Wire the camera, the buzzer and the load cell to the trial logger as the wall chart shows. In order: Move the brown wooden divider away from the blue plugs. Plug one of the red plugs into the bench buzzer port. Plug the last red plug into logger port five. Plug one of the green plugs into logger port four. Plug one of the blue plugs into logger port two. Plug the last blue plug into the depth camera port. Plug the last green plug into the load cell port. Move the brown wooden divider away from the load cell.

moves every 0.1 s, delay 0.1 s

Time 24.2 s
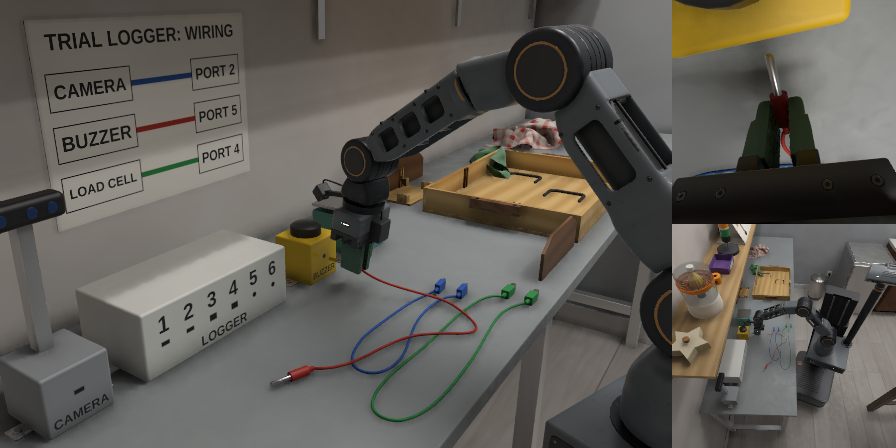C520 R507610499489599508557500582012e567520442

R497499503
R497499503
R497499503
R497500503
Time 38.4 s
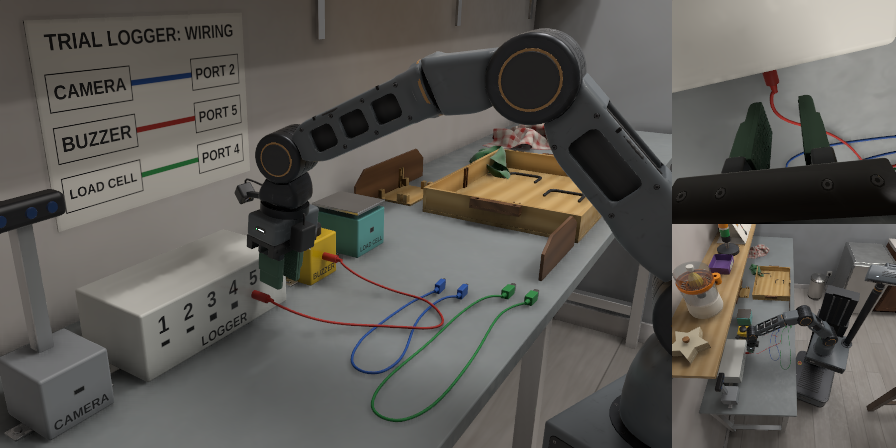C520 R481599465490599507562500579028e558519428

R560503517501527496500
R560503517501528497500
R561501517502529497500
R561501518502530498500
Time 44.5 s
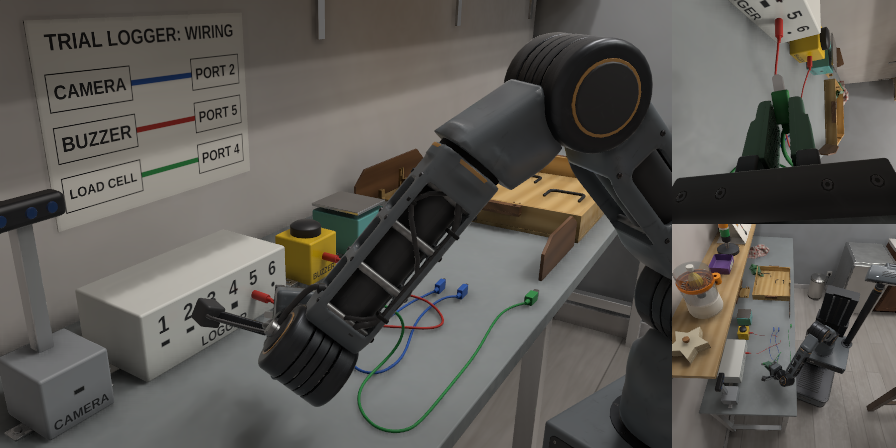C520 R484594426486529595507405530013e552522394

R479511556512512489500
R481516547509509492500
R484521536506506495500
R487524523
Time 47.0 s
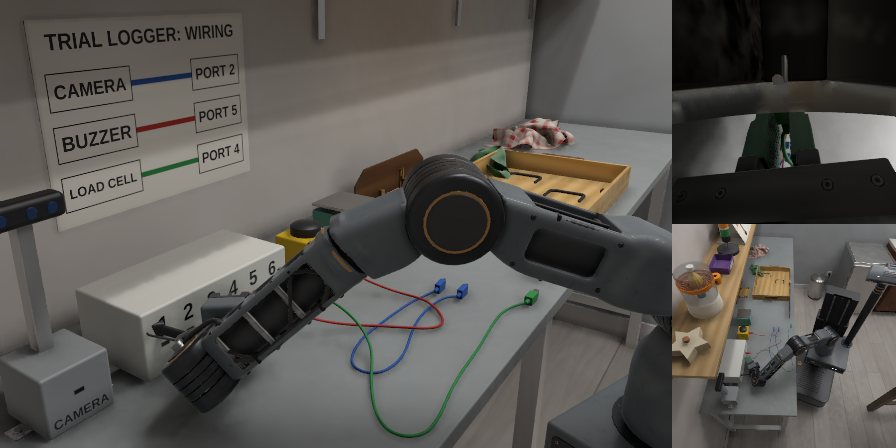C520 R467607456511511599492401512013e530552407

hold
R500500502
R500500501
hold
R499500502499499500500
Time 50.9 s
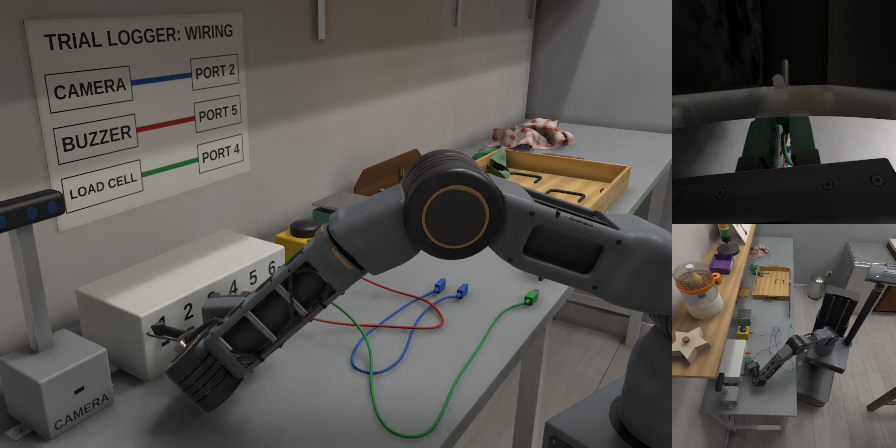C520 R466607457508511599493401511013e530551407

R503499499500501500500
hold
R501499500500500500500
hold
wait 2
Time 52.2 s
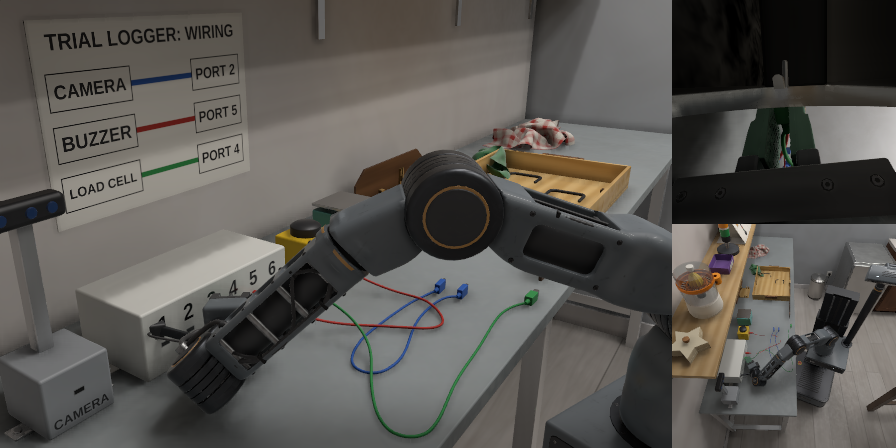C520 R466608457507510599493401510013e530551407

hold
hold
hold
hold
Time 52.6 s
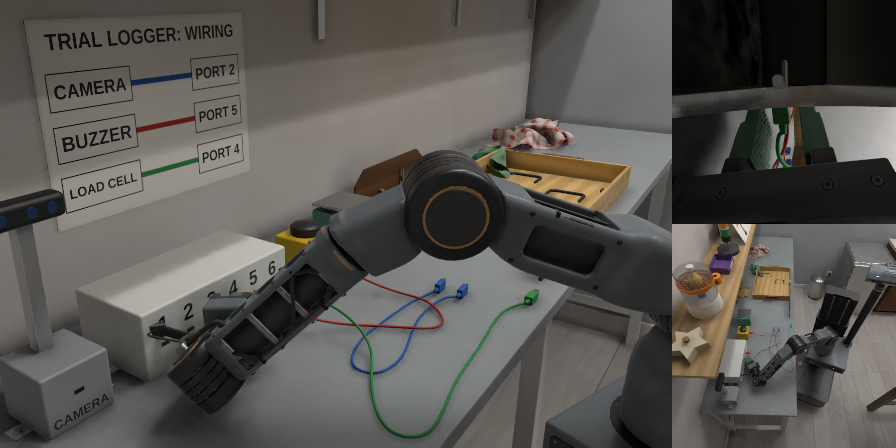C520 R466607457507510599493401510028e530551407

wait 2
R498499490498502499500
R495497480498503499500
R497489478499502499500
R505479484499502500500
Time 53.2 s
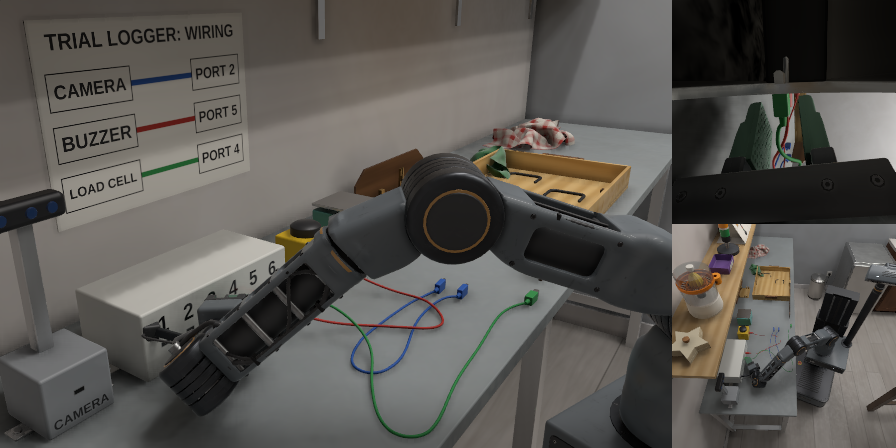C520 R465607453509512599493401512028e530552405

R520472496494504504500
R534473507489507508500
R544481517484511513500
R548490521482515516500
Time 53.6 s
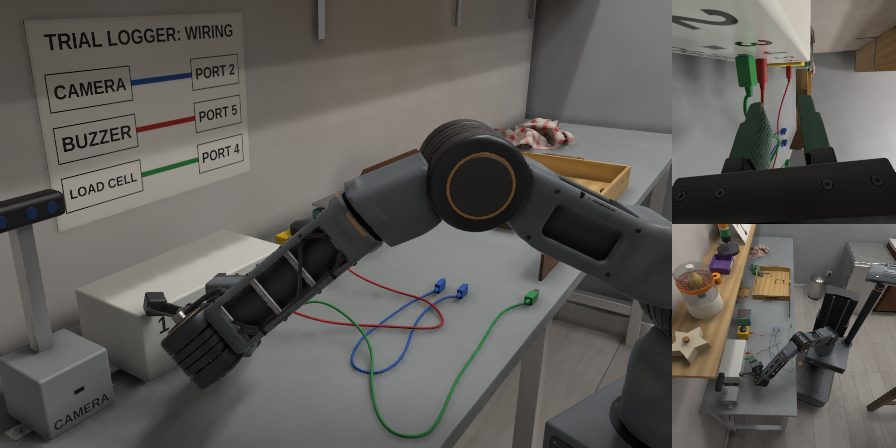C520 R473597450514520597499402521028e536539404

R549494522482517518500
R548496521483519520500
R547499521485521521500
R545501521486523521500
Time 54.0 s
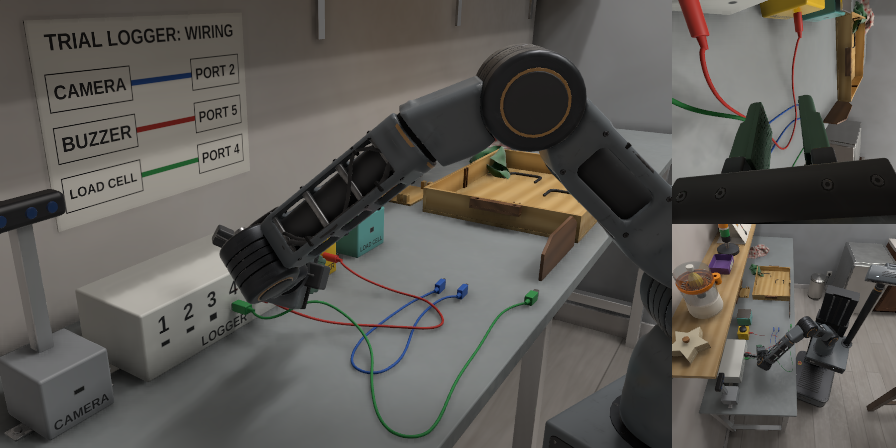C520 R493594459525549584530414541028e550522411

R544503520487524521500
R543503518489525521500
R541503518491527520500
R540503518492528520500
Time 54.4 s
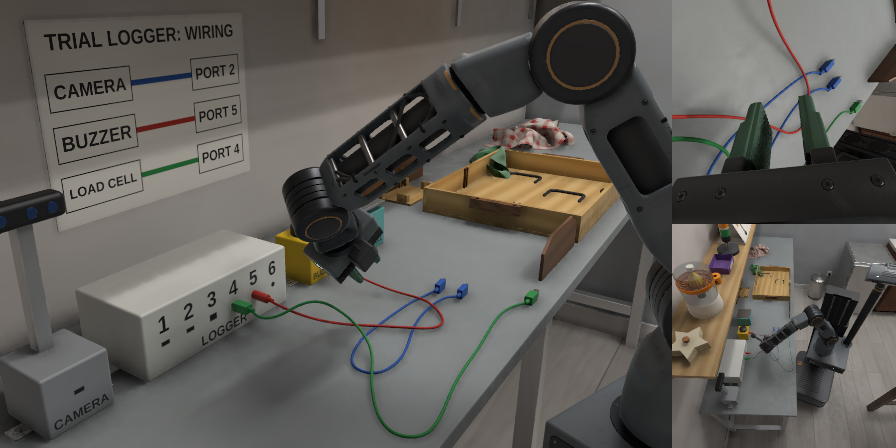C520 R512595468532572562568437538028e564513418

R538505518493528519500
R537505517493528519500
R536506516495529518500
R536507516496531517500
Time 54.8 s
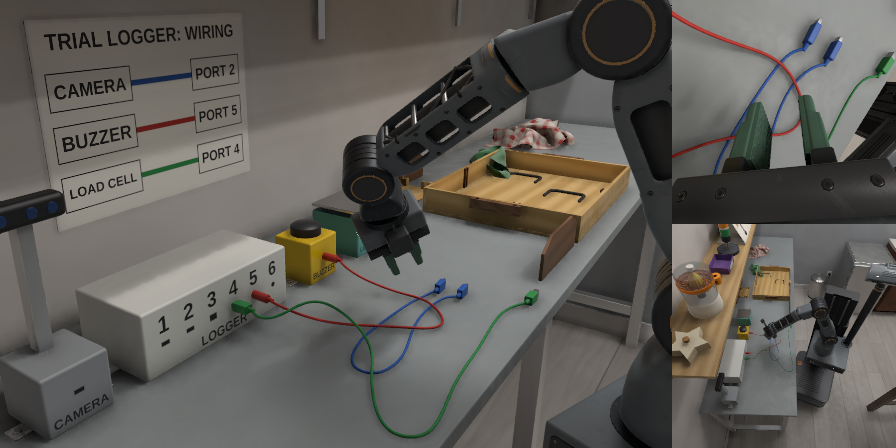C520 R528597476530587540593464510028e576508421

R535508516496531517500
R534508516497531516500
R532509515498531515500
R528510514499528513500
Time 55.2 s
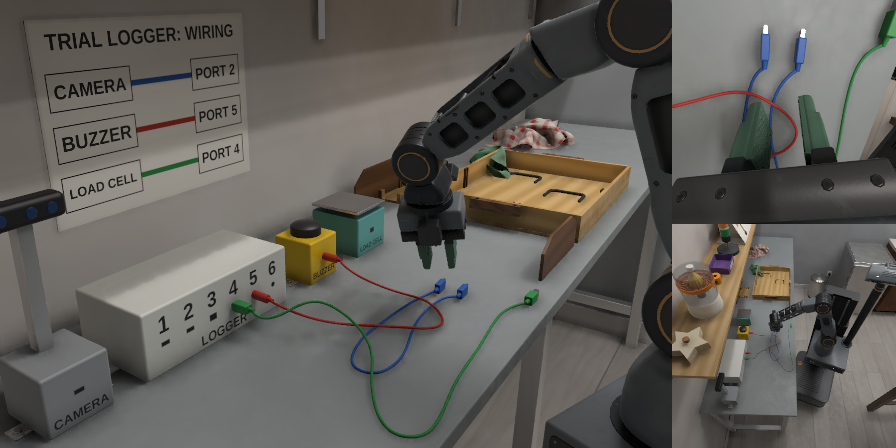C520 R544600483521595523594487467028e585505424

R520515509500519508500
R511518504500509504500
R503513501500503501500
hold
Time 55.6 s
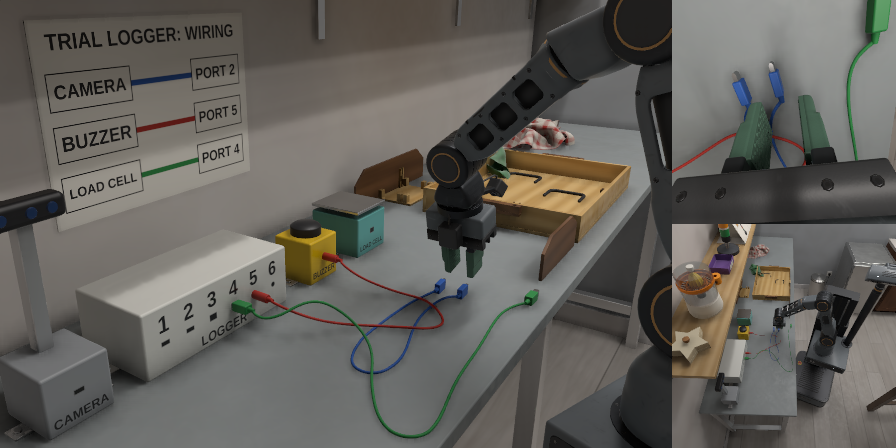C520 R552605487514598517581499442028e587505426

R500500500
hold
hold
R496502505504498496500
R492505510509496492500
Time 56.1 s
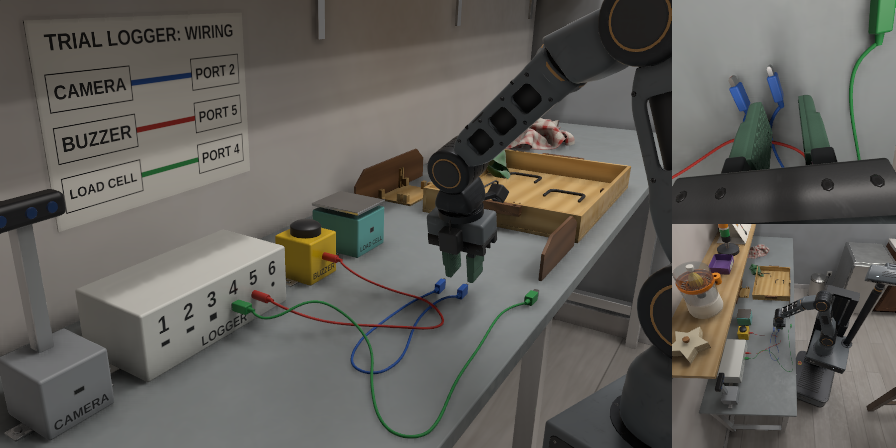C520 R553607487514598517581499441028e587506427

R485507514514495490500
R480507516517494490500
R481509512515494493500
R486512508510495496500
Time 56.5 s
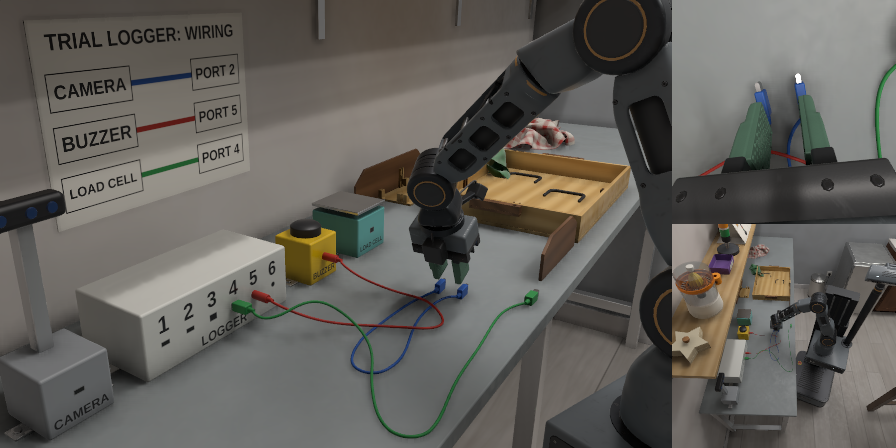C520 R547610492524590535584498446028e580509430

R494515503
R498517500501499500472
R500511499
R500504499
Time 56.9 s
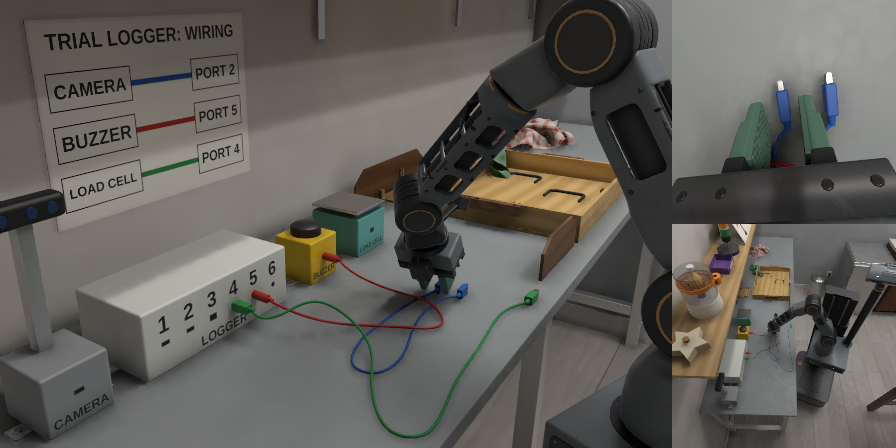C520 R543615494526586544586500450028e574512433

hold
hold
hold
hold
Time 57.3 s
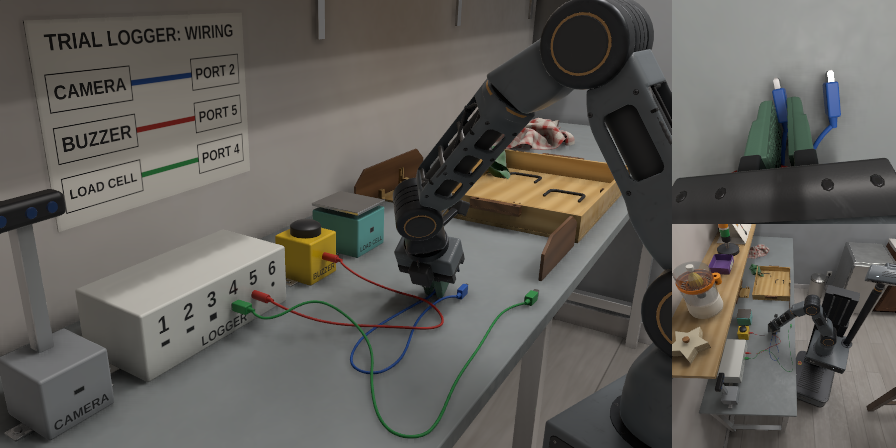C520 R543617494525586544587500450009e573512433

hold
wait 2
R502488499500500499500
R506476495499498497500
R520476482497493490500
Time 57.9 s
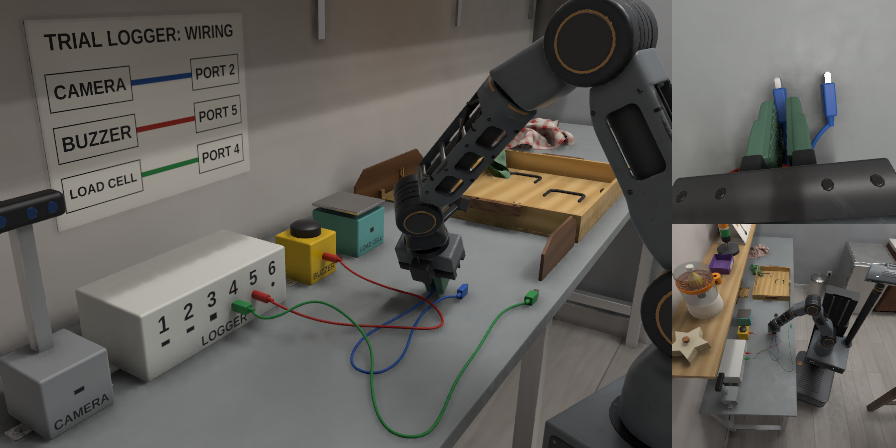C520 R544614494526586544587499450009e574512433

R534484470496487483500
R536490463495482478500
R531491460494478476500
R517491460495475476500
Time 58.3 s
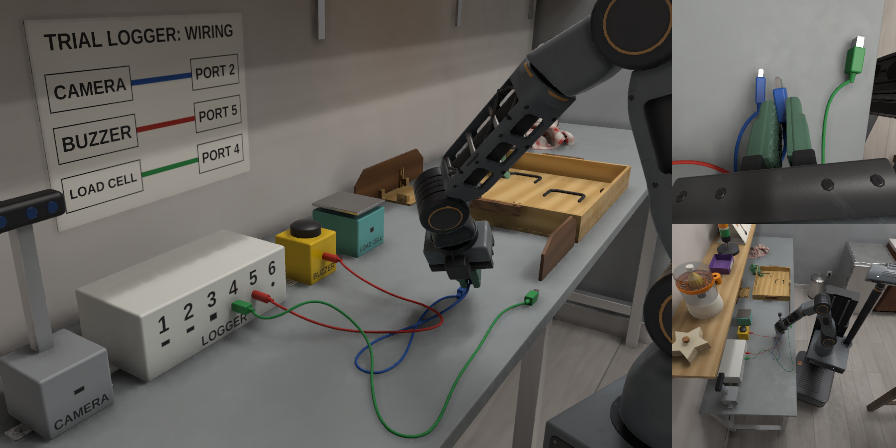C520 R556607481537581546592474471009e582506424

R503490462496472478500
R488490463498470480500
R477490463499469482500
R471490464501468483500
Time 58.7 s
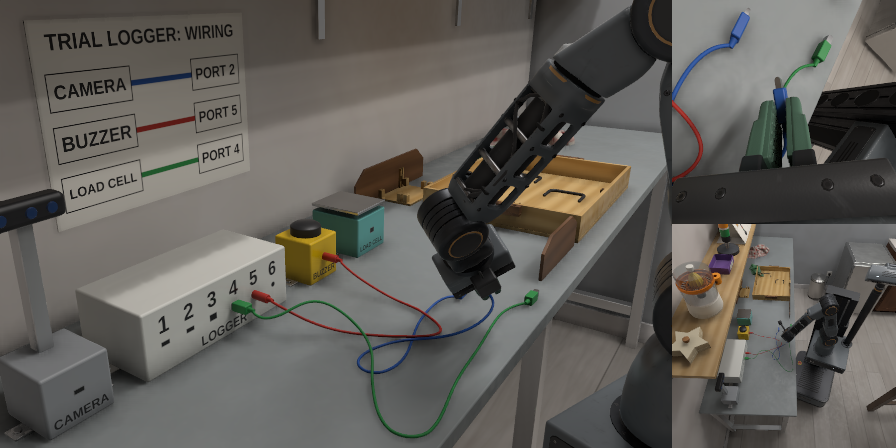C520 R556603465539570560584446509009e587503414

R469491465502468483500
R467491465504469483500
R463490466505471483500
R456489471506473484500
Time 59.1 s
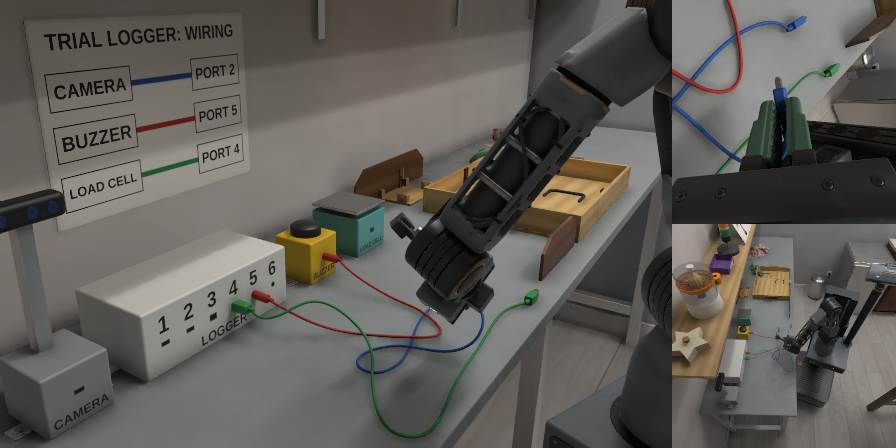C520 R543599450524559577556427539009e585503408

R450490475508476484500
R444491477509480485500
R441492477510482486500
R439492478510484488500
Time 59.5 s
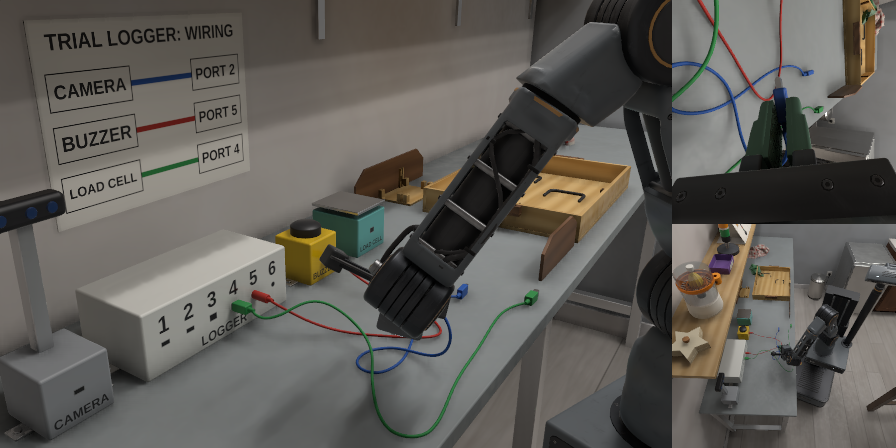C520 R521594439509546588524413543009e574507403

R439493478511487489500
R438495479511489489500
R437498483511492490500
R438503493511496492500
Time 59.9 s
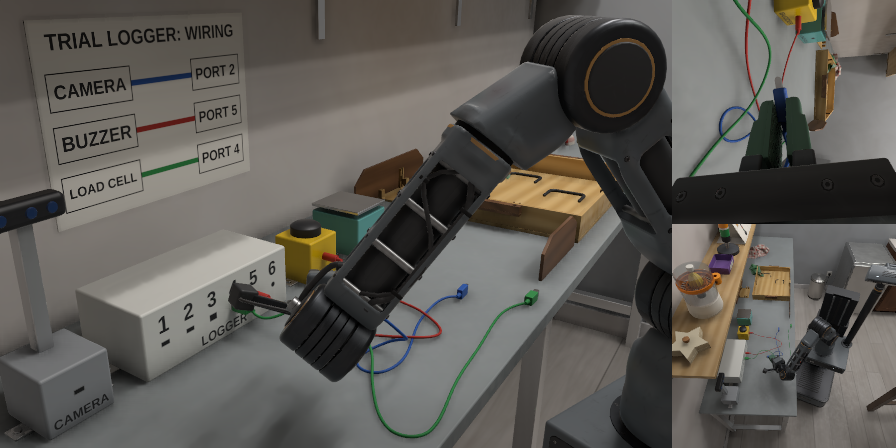C520 R496592429499531595501405531009e558516396

R437508502511500493500
R438512510511503495500
R442515514509504498500
R454520516507504499500
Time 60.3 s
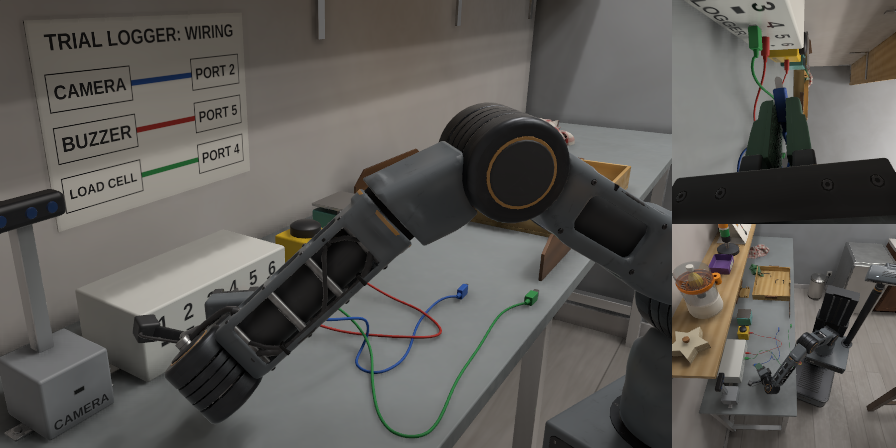C520 R470595430504516599493402517009e539536394

R467524516505503500500
R480526514
R488524510
R495515506
